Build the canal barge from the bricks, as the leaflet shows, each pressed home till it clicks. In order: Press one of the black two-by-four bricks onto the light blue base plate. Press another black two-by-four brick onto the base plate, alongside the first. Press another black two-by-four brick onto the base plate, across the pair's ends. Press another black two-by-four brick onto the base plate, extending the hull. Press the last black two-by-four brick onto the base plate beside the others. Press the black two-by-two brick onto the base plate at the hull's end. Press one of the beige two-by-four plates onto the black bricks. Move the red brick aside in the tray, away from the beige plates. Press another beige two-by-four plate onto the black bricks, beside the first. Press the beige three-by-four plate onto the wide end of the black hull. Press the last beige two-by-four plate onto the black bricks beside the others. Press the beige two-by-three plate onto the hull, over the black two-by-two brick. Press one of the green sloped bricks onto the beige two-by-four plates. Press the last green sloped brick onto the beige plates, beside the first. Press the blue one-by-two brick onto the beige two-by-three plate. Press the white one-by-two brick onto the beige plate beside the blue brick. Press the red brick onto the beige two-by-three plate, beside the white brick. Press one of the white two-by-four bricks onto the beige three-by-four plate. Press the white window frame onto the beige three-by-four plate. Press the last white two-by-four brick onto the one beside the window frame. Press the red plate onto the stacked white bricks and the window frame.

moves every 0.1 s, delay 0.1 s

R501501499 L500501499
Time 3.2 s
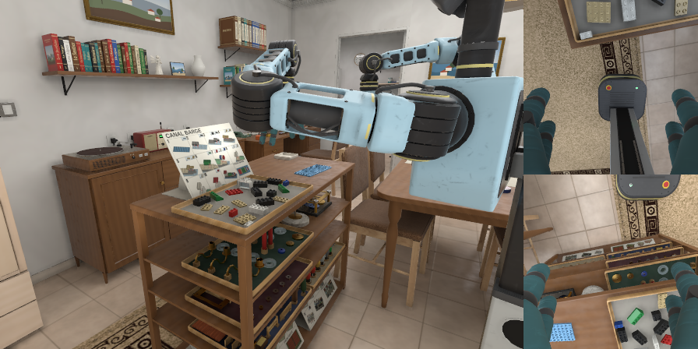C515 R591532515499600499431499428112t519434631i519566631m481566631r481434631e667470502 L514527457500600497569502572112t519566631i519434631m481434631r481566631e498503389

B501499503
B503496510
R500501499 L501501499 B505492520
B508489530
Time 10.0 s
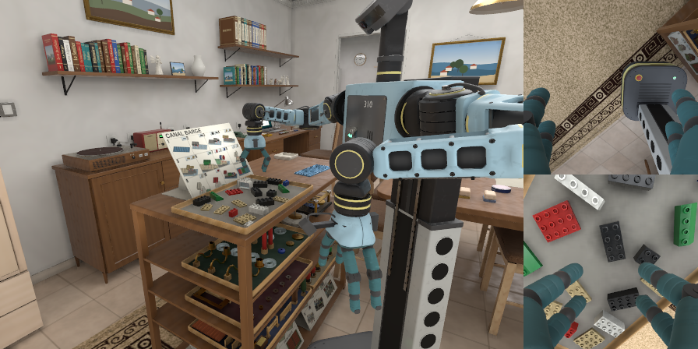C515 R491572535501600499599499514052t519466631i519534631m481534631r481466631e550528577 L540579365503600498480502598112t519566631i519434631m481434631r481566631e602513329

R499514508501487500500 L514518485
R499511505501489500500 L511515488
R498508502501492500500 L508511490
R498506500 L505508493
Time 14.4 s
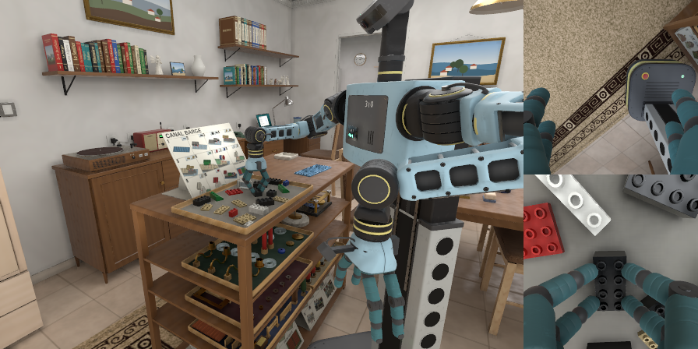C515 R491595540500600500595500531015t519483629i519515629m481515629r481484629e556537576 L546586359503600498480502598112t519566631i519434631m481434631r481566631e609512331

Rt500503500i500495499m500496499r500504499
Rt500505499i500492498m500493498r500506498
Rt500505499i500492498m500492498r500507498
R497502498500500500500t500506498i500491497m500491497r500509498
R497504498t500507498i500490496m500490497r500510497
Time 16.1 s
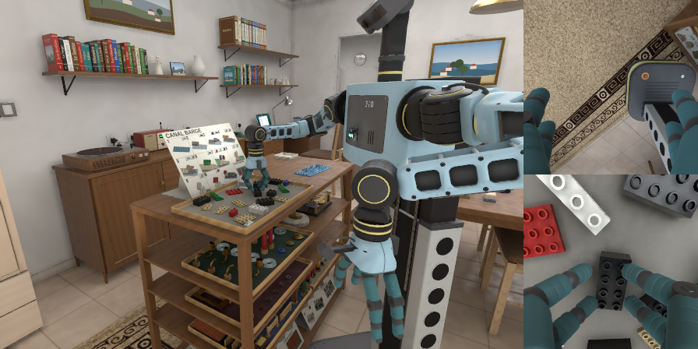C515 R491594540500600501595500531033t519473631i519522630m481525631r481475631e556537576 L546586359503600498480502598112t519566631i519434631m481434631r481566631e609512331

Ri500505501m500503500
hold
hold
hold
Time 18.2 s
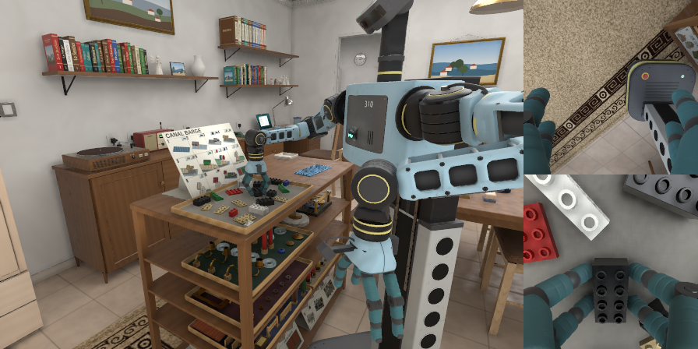C515 R491598540500600501595500531028t519478630i519521630m481521630r481478630e556538575 L546586359503600498480502598112t519566631i519434631m481434631r481566631e609512331

Rt500520493m500471486r500529486
Rt500518493
Ri500474487m500473487r500528487
Rt500517494i500475488m500474488r500526488
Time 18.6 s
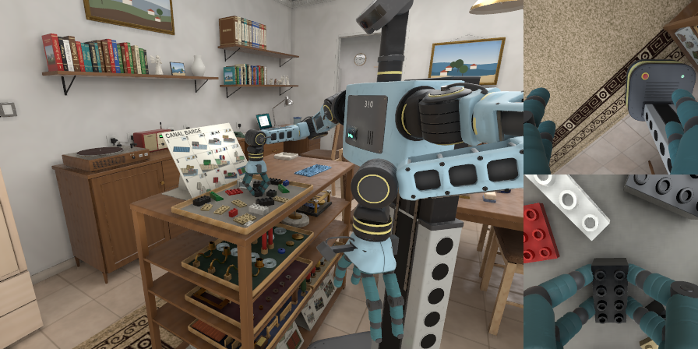C515 R491598540500600501595500531019t519482629i519517629m481517629r481482629e556538575 L546586359503600498480502598112t519566631i519434631m481434631r481566631e609512331

Rt500516494i500476489m500475489r500525489
Rt500515495i500477490m500476490
Rm500477490r500524490
Rt500514495i500478491m500478491r500523491
R497504497i500479491m500479491r500521491
R497501497t500513496i500480492m500479492
R497495497m500480492r500520492
R497487497t500512496i500481492
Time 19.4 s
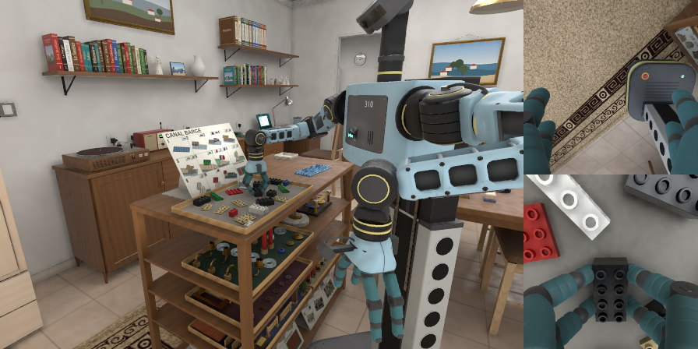C515 R491598540500600500595500531020t519482629i519518629m481518630r481482630e556538576 L546586359503600498480502598112t519566631i519434631m481434631r481566631e609512331

R497480496t500511496i500482493m500482493r500518493
R498477496t500510497i500484494m500484494r500517494
R498479496t500509497i500485495m500485495r500516495
R498483497i500486495r500515495
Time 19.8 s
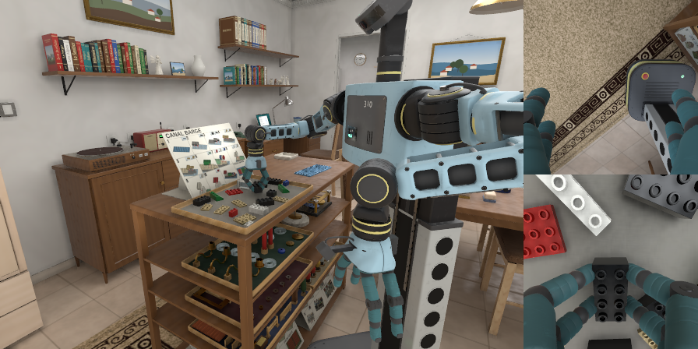C515 R491592540500600500595500531019t519482630i519518630m481518630r481482630e556537576 L546585359503600498480502598112t519566631i519434631m481434631r481566631e610512331

R497489497t500508497m500486495r500514495
R497494497t500508498i500487496m500487495r500513495
R497498497t500507498i500488496m500488496r500512496
hold
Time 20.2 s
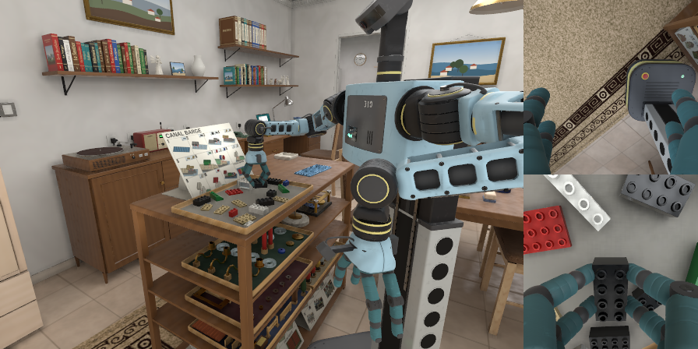C515 R491588540500600500595500531020t519482630i519518630m481518630r481482630e556536576 L546585359503600498480502598112t519566631i519434631m481434631r481566631e610512331

Rt500506498i500489496m500489496r500511496
Ri500490497r500510496
Rm500490497r500510497
R498500498t500505499i500491497
R499499499500500499500r500509497
R502496501500502499500
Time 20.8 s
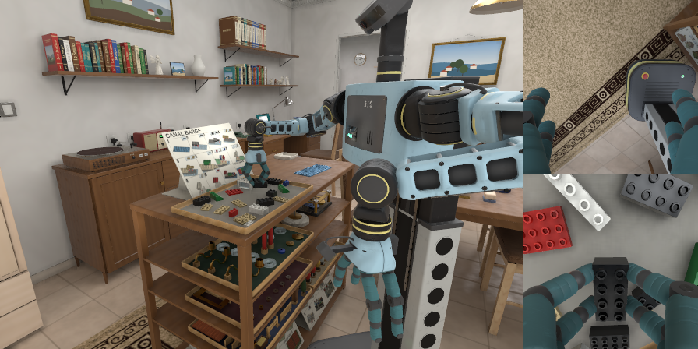C515 R491587540500600500595500531021t519482630i519518630m481518630r481482630e556536576 L546585359503600498480502598112t519566631i519434631m481434631r481566631e610512331

R506492505500504499500m500491497
R510489510500505500500i500492497m500492497r500508497
R515487517500507500500t500504499i500493498
R521487524501509500500m500493498e540513495
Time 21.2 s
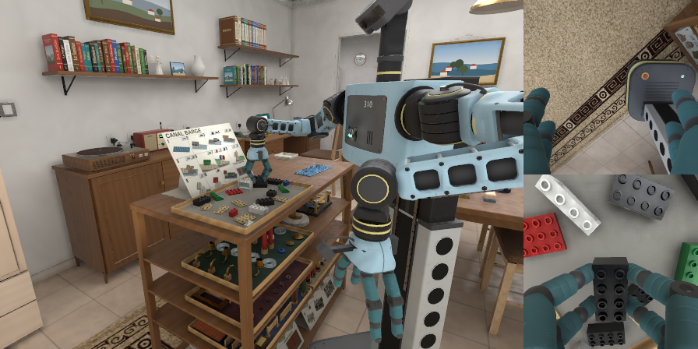C515 R494584542500600500596500527021t519482630i519518630m481518630r481481630e559538576 L546585359503600498480502598112t519566631i519434631m481434631r481566631e610512331

R526487530501511499500r500507498e546506497
R531488536501513499500e551503495
R534488541501514499500
R537490544501515499500
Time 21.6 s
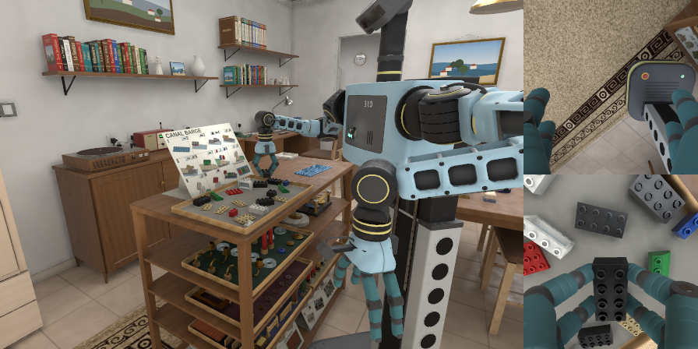C515 R502580552500600499599500516021t519481630i519518630m481518630r481481630e570540575 L546585359503600498480502598112t519566631i519434631m481434631r481566631e610512331

R539492546501516499500
R541494547501516499500
R541495548502516499500
R541497548502516499500
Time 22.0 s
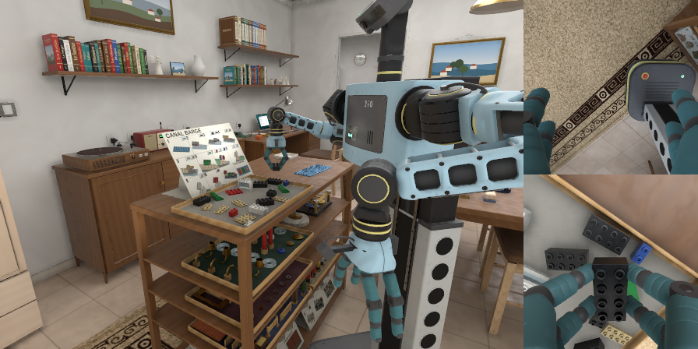C515 R514577567500600499600500499021t519481630i519518630m481518630r481481630e585544570 L546585359503600498480502598112t519566631i519434631m481434631r481566631e610512331

R540499547501516499500
R540501546501516499500
R541503546501516499500
R542505545501516499500
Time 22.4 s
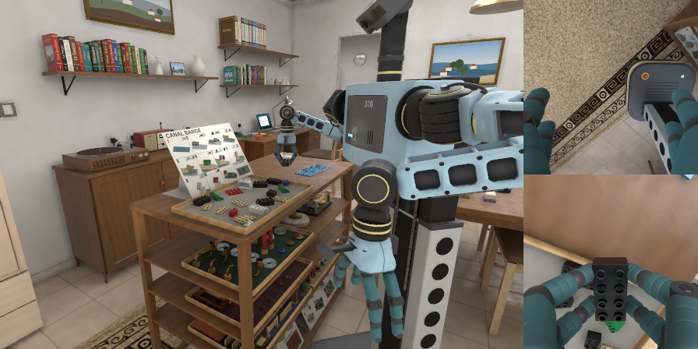C515 R527576583500600499598500482021t519481631i519518630m481518630r481481630e595546565 L546585359503600498480502598112t519566631i519434631m481434631r481566631e609512331

R542507544501516499500
R542508543501516499500
R541508544501516499500
R541510545501516500500e509501492
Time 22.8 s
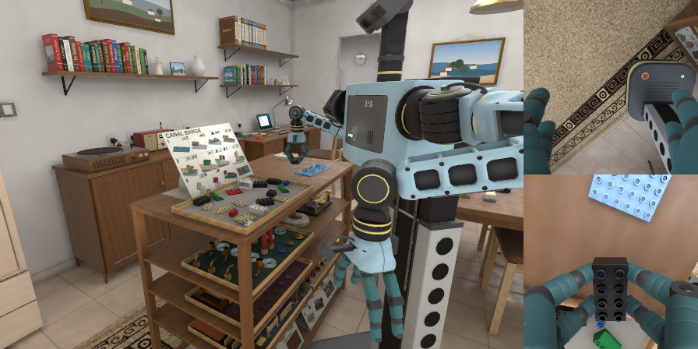C515 R540578597500600499594500465021t519481631i519518630m481518630r481481630e602546560 L546585359503600498480502598112t519566631i519434631m481434631r481566631e609512331

R540512545501516500500
R539515543501515500500
R536517540501515499500
R533519535501514499500
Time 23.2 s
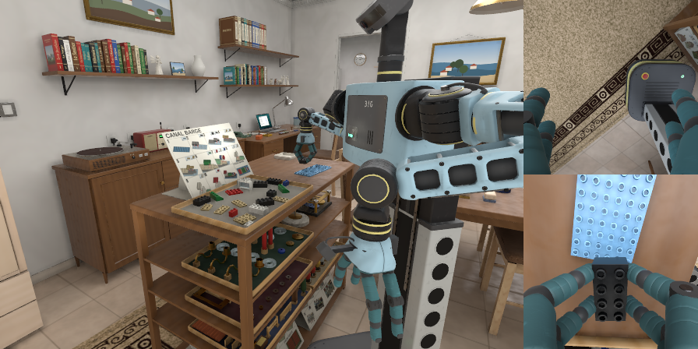C515 R553582612500600499587500450021t519481631i519519630m481518630r481481630e605546558 L546585359503600498480502598112t519566631i519434631m481434631r481566631e609512331

R529521531501512499500
R523522525501510500500
R517521519501508500500
R511518512501507500500
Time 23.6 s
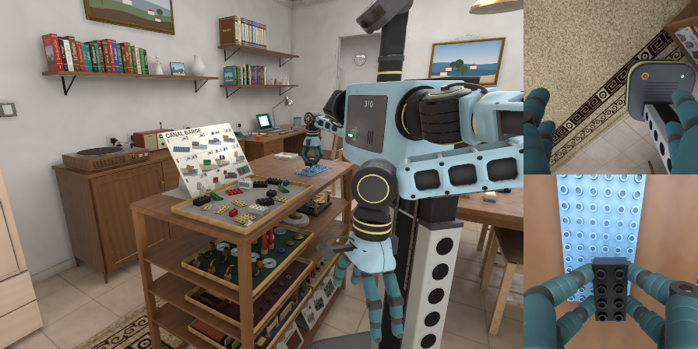C515 R562588622500600499580499439021t519481631i519519630m481518630r481481630e605545558 L546585359503600498480502598112t519566631i519434631m481434631r481566631e609512331

R507514507
R503510503
hold
hold
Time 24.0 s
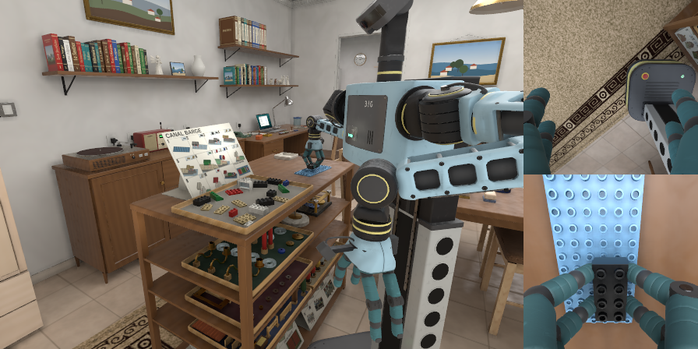C515 R564592625500600499576499436021t519481631i519519630m481518630r481481630e605546558 L546585359503600498480502598112t519566631i519434631m481434631r481566631e609512331

hold
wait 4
R500499499
hold
hold
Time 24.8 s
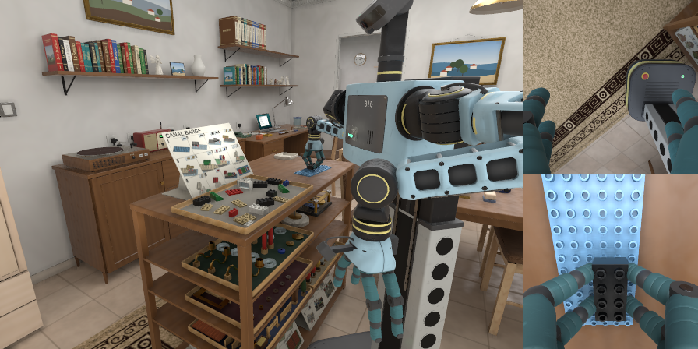C515 R565592625500600500576500435021t519481631i519519630m481518630r481481630e605546558 L546585359503600498480502598112t519566631i519434631m481434631r481566631e609512331

hold
R499501498
R499503498
R499504498500501500500
R499506498e495504502
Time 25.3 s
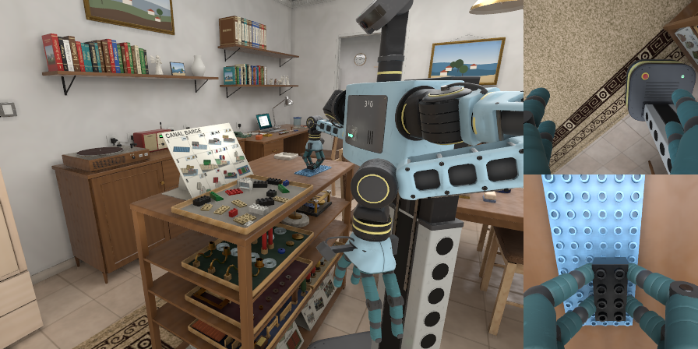C515 R565593625500600500576500435021t519481631i519519630m481518630r481481630e605546558 L546585359503600498480502598112t519566631i519434631m481434631r481566631e609512331

R499507498501501499500
R499507498
R499506498
R499505498
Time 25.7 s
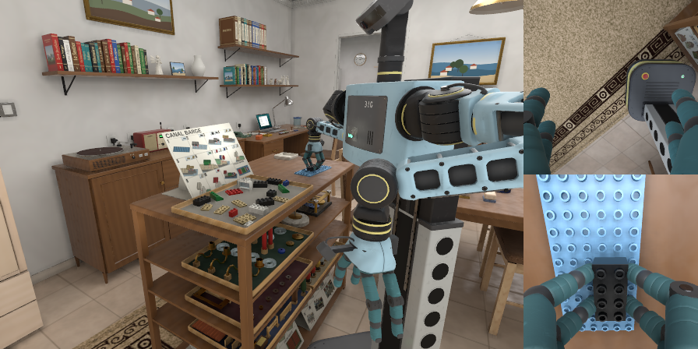C515 R565595625501600500576500435021t519481631i519519630m481518630r481481630e604547558 L546585359503600498480502598112t519566631i519434631m481434631r481566631e609512331

hold
R499502498
hold
hold
hold
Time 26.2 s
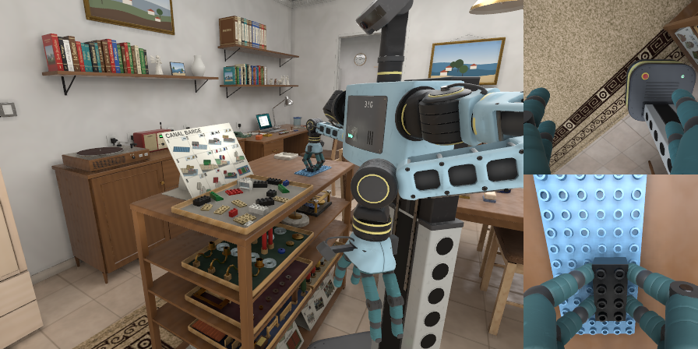C515 R565596625501600500576500435021t519481631i519519630m481518630r481481630e604547557 L546585359503600498480502598112t519566631i519434631m481434631r481566631e609512331

R499501498
R499502498500500501500
hold
R499502497
R499502497
R499503498
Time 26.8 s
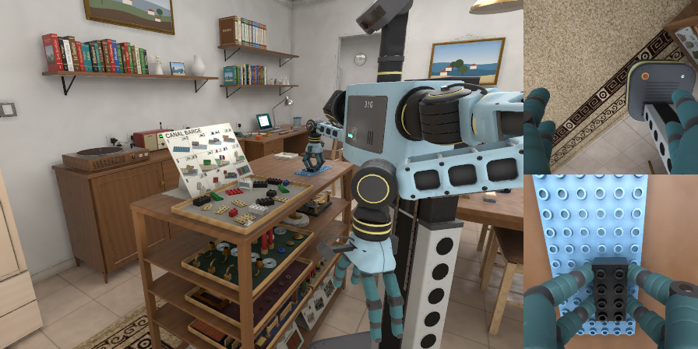C515 R565596625500600500576500435021t519481631i519518630m481518630r481481630e604548557 L546585359503600498480502598112t519566631i519434631m481434631r481566631e609512331

R499504498
hold
R499505498
R499506499
hold
R499506499
R499507499
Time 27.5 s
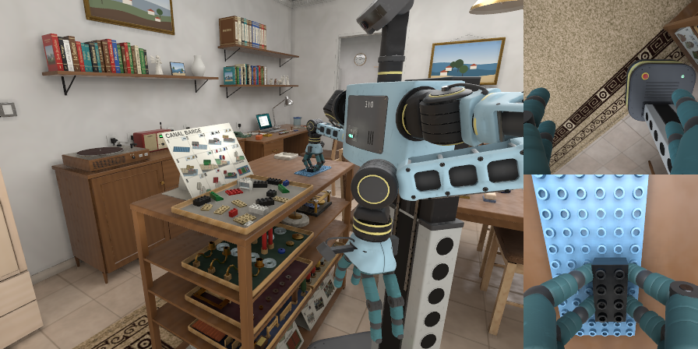C515 R565597625500600501576501435021t519481631i519518630m481518630r481481630e604548557 L546586359503600498480502598112t519566631i519434631m481434631r481566631e609512331

R499508499
R499508498
R499501499
hold
hold
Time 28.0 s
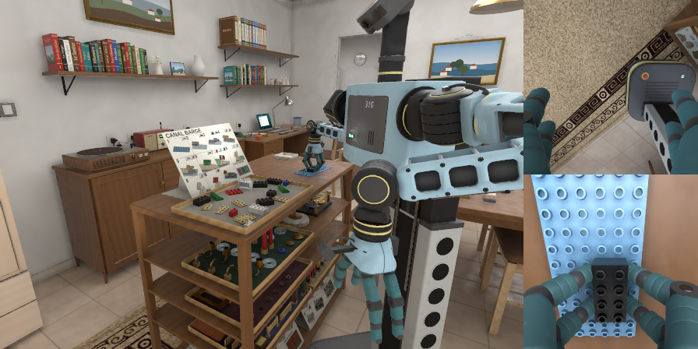C515 R565597625500600500576500435021t519481630i519518630m481518630r481481630e604548557 L546586359503600498480502598112t519566631i519434631m481434631r481566631e609512331

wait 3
Rt500506498m500492497r500508498
R499504498
R499506498
R499508498i500492498m500491497
R499509498r500509497 L499502499
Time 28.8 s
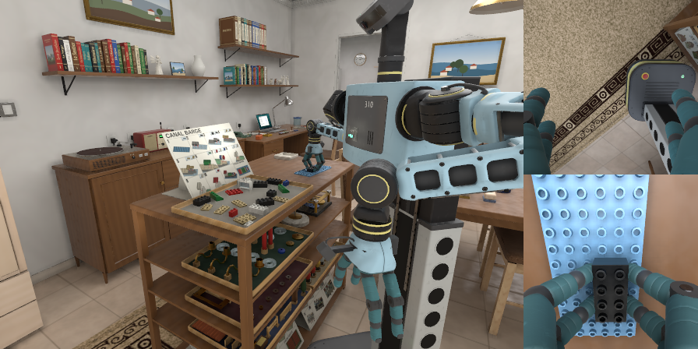C515 R564597625500600501576500435021t519482630i519519630m481519630r481481630e604548557 L546586359503600498480502598112t519566631i519434631m481434631r481566631e609512331

Rt500506498i500491498m500490497
R499509498t500507498r500510497
R499510499i500490497m500489496r500511496
Ri500489496m500488496r500512496
hold
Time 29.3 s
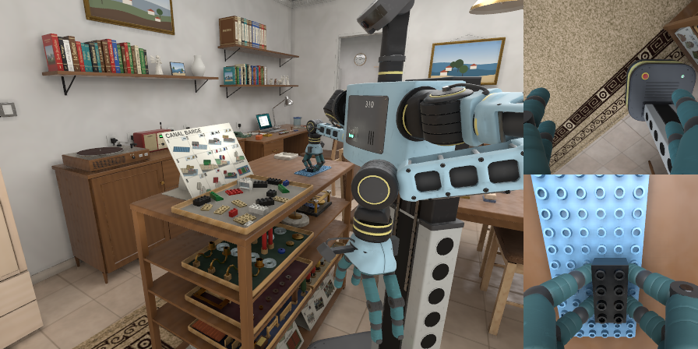C515 R565597625500600501576501435020t519482630i519518629m481518630r481482630e604548557 L546586359503600498480502598112t519566631i519434631m481434631r481566631e609512331

R499510499t500508498i500488496m500488496r500513496
Ri500487496m500487495
Rt500508497r500514495
hold
Rm500486496
R499510498t500510497i500484495m500484495r500516494
Rt500511497i500483494m500482494r500518493
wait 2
R499511499m500483494
R499512499t500510497r500517494
R499513499
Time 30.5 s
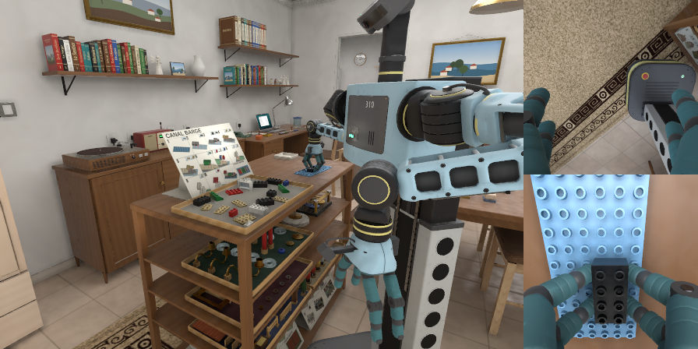C515 R564597625500600501576501435019t519482630i519518629m481518629r481482630e604548557 L546586359503600498480502598112t519566631i519434631m481434631r481566631e609512331

Ri500484495m500484494r500516494
R499514499
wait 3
R499515499
hold
R499514499
hold
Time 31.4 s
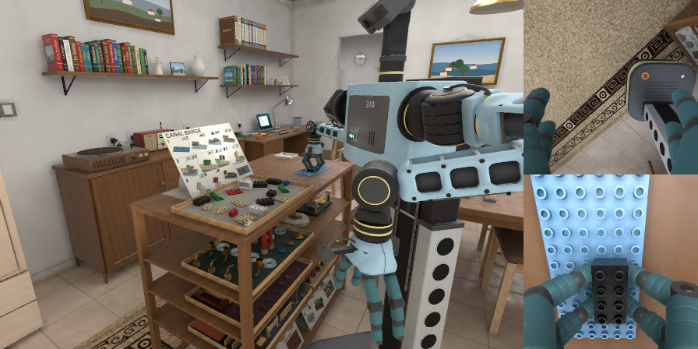C515 R564597625500600501576501435019t519482630i519517629m481517629r481482630e604548558 L546586358503600498480502598112t519566631i519434631m481434631r481566631e609512331

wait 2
R499512499
R499509499
R499506499
R499504499
R499503498
R499502498
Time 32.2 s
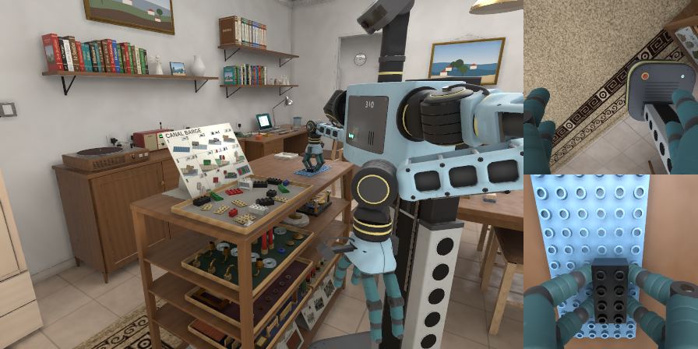C515 R564597625500600501576500435019t519482630i519518629m481518629r481482630e604548557 L546586359503600498480502598112t519566631i519434631m481434631r481566631e609512331

hold
hold
R499500498t500508497i500487495m500486495r500514495
Rt500504499i500494498m500494498r500506498
Rt500499500i500501500m500501500r500499500
